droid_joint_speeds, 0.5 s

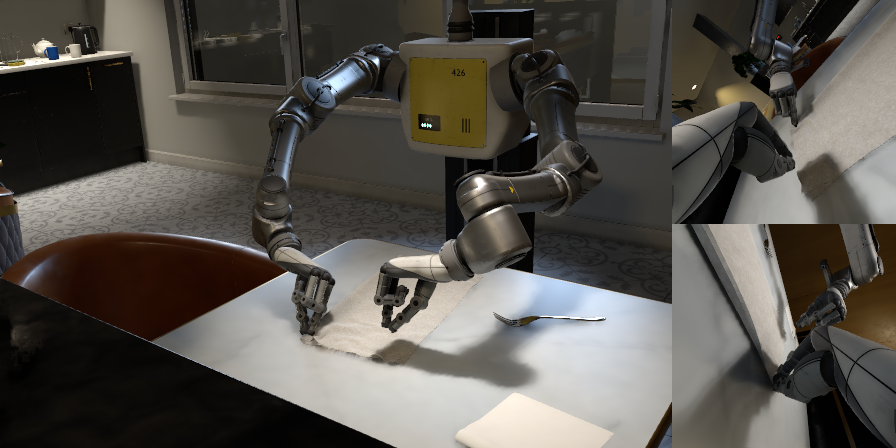R joints 91 9 -120 32 -149 -28 -136, 828 125 17, 61 28 -75, -13 96 25, 0, tips 18 46 134, 23 56 136, 7 49 68, -11 47 60. L joints 57 39 -21 50 100 -76 -84, 806 290 62, 30 -28 -91, -8 94 -32, 0, tips 17 -43 134, 18 -56 136, 7 -48 69, -11 -46 62. Torso joints 602. Camera 1631 878 588, -72 -61 -33, -62 78 -6

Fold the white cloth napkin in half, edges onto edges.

[0.04, 0.04, 0.00, 0.07, 0.02, 0.02, -0.01, 1.00, 0.004, 0.020, -0.012, 0.006, -0.021, -0.014, 0.000, 0.000, 0.000, 0.000, 0.000, 0.000, 0.03, 0.01, -0.11, 0.02, -0.02, 0.02, 0.06, 0.75, -0.010, 0.054, 0.002, -0.005, -0.060, 0.003, 0.000, 0.001, 0.018, 0.000, 0.004, 0.015, -0.001]
